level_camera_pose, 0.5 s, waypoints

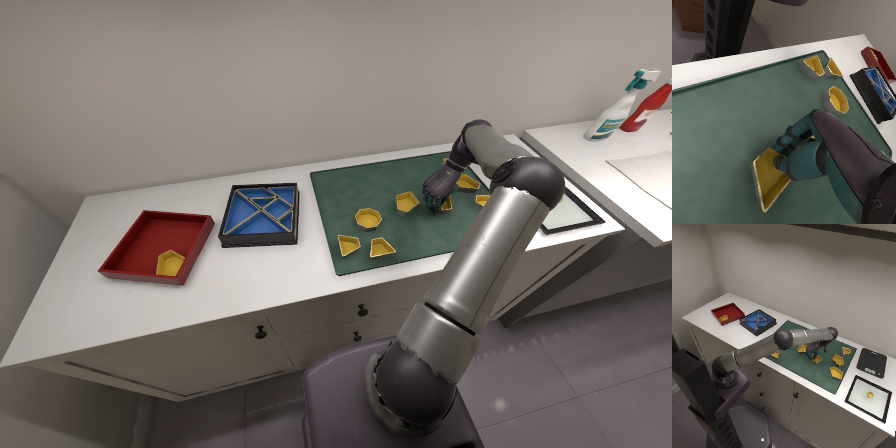R 325 623 582, 11 99 9, -79 14 -59, 1, tips 15 37 125, 24 53 126, 6 53 126, -10 40 66, -21 39 59. Base. Camera 652, 0 77 63, 100 0 0
R581656395511599509421514441001t500500500i500500500m500500500r500500500l500500500 B500500500

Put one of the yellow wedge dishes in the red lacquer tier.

R581649395512599509420514442000t503522490i497489495m499490494r500500495l501501496
